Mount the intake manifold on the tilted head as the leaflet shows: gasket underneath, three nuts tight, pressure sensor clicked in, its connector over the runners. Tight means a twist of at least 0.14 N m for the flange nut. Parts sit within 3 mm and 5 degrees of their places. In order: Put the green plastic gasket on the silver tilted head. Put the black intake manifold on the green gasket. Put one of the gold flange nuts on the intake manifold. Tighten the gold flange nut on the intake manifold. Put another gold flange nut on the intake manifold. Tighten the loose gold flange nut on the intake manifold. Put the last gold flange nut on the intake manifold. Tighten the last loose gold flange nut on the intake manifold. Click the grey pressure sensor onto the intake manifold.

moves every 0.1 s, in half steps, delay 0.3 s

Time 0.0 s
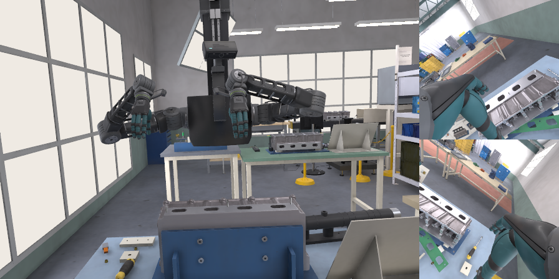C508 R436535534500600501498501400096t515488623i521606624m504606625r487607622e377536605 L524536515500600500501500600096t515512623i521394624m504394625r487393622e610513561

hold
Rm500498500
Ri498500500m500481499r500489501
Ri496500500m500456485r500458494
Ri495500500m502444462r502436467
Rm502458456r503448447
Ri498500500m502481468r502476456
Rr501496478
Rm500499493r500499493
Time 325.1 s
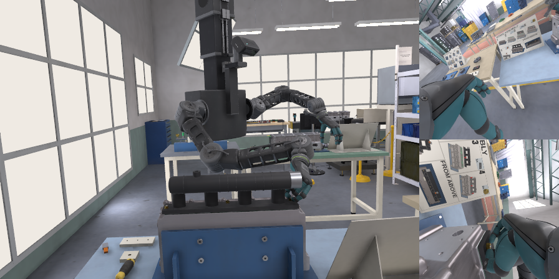C508 R561589478437574476527492404007t514530606i518560607m507544563r490542557e500565546 L659566636500600500450500587080t515501624i523405625m506405626r490460566e623498742

Rm499499505
Rr500500503
Rt501500500m500500502
hold
hold
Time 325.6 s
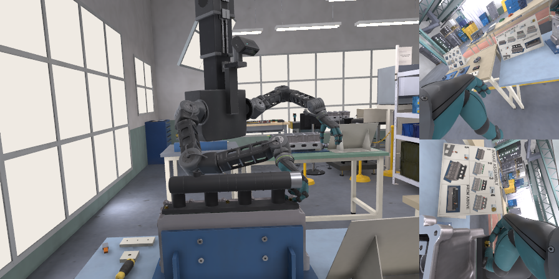C508 R560589476453576455567496425006t517532606i518562608m506544572r490540564e481568543 L659566636500600500450500587080t515501624i523405625m506405626r490460566e623498742

R504502505499520502500
R509502508498536503500
R512504508498528503500
Rt501503500i500495500m500500501r500500501
R497504501t501500500
hold
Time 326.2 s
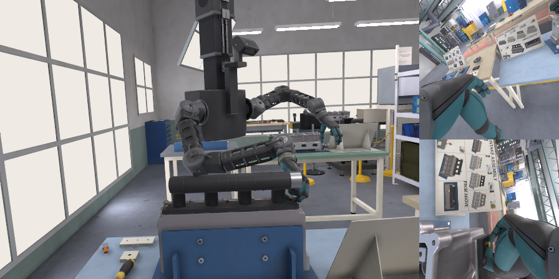C508 R561589477447575461557496418006t517532606i518562608m506544574r490540565e487567544 L659566636500600500450500587080t515501624i523405625m506405626r490460566e624498742

Ri501495500
R499506502i501495500
hold
R499506502500500500500
Rt501507497i501494496m500500499r500500498
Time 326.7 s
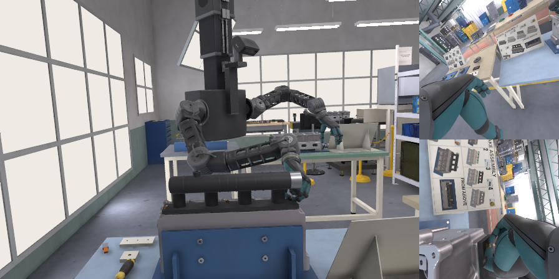C508 R561589477445575462553496415003t517532606i518557608m506543574r490540566e490567544 L659566636500600500450500587080t515501624i523405625m506405626r490460566e624498742

Rt501515493i502488492m500500497r500500497
Rt502520489i503484488
Rm500500497r500500497
Rt503520488i503482487m500500497r500500497
R499506502499502502500m500500497
Ri504482488m500500497r500500497
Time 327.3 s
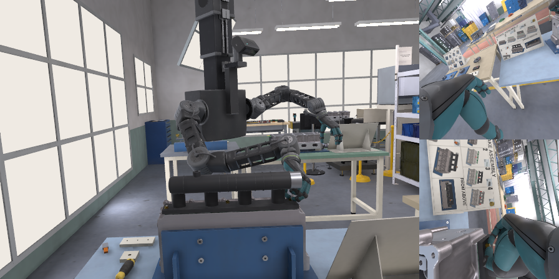C508 R561589477445575462552496415001t517534607i519555608m506544572r490540564e490567544 L659566636500600500450500587080t515501624i523405625m506405626r490460566e624498742

R499506502502502501500
R499506502502502501500m500500497r500501497
R499506502500506500500
R497506501498522503500
R497506501498538506500m500500497r500501498
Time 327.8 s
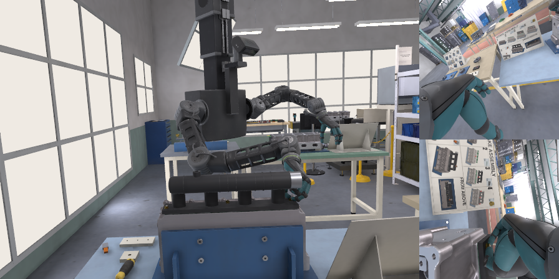C508 R561589477445574463552495414000t516534607i519555608m506544568r490540560e490567544 L659566636500600500450500587080t515501624i523405625m506405626r490460566e623498742

R499506502497548508500
R502506501496550510500
R501506503497550512500m500501499r500501499
R501506503499546513500
R501506506501530510500
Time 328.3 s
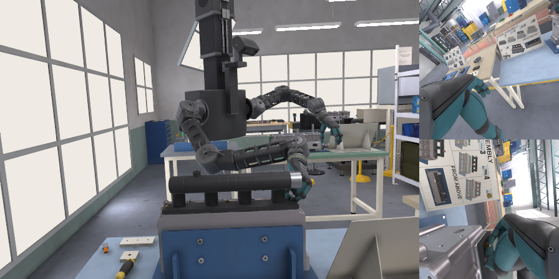C508 R561589477435572476530495405000t516535607i519554607m506544564r490542556e500564546 L659566636500600500450500587080t515501624i523405625m506405626r490460566e624498742

Rt506514492i503487493
R500506504t502505498i501495498
Rt500498500i500501500
Rt500496500i500503499
Rt500494500i499505499
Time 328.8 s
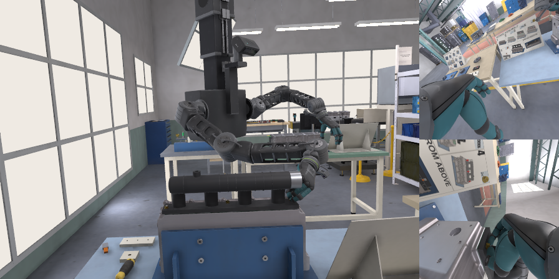C508 R560589478425566496500494400000t514535606i519554607m506545563r490543555e517554549 L659566636500600500450500587080t515501624i523405625m506405626r490460566e623498742

hold
Rt501500500
Ri500502501
hold
R500500500i500502502
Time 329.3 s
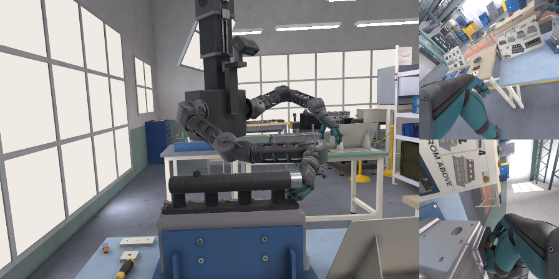C508 R560589478425566497500495400007t513530606i519558606m506545563r490543555e518554549 L659566636500600500450500587080t515501624i523405625m506405626r490460566e623498742

R498498499500496500500i499502502
R498498499502478494500i499502502
R495498497502458489500i499503500m500499501r500499501
R492498497503450488500t502500500i500502500m500499505r500499505e402550475
R494500498503442488500m500500506r500498508
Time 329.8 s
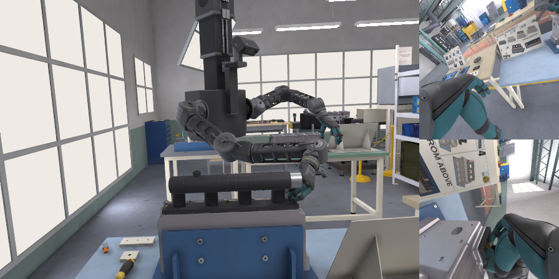C508 R561589479425566496501495400006t514532606i518559607m506545563r490543555e517554549 L659566636500600500450500587080t515501624i523405625m506405626r490460566e623498742

R497500493506424490500t502500500m500501507r500498508
R494502494508420491500m500500506r500499505
R493500496506450494500t501500500m500499505
R499500497502482497500r500500501
Rm500500502r500500501
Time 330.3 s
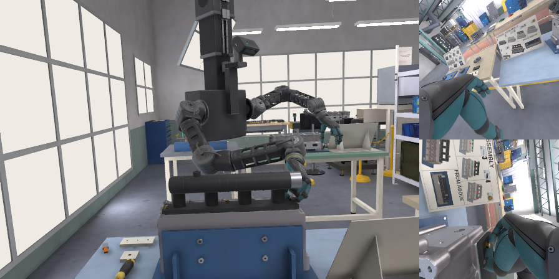C508 R560589477442574465548496412007t516532606i518562608m506544569r490541563e491566544 L659566636500600500450500587080t515501624i523405625m506405626r490460566e623498742

R500500500
hold
hold
hold
R501488506
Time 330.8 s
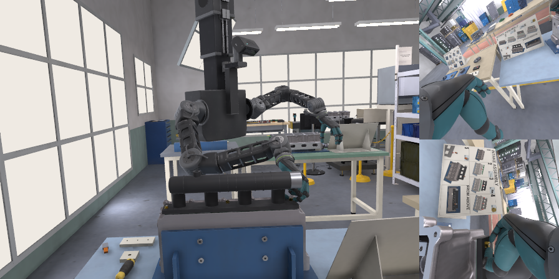C508 R560589476454576455566496425006t517531606i518562608m506543574r490540565e482568543 L659566636500600500450500587080t515501624i523405625m506405626r490460566e623498742

R503474514
R510464533
R514462549
R514460568
R506460580501502498500
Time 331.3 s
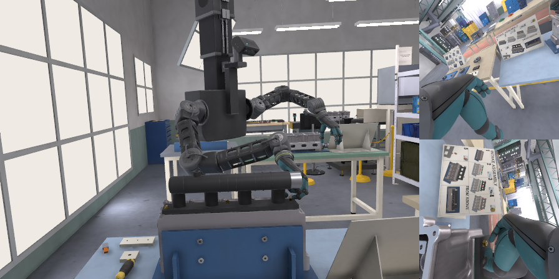C508 R560587477453576455566496425006t517531606i518562608m506544574r490540566e482568543 L659566636500600500450500587080t515501624i523405625m506405626r490460566e623498742

R491468585506506494500e496508507
R472476584509508489500
R457482582510510488500
R453488581513512487500
R460492567512510489500
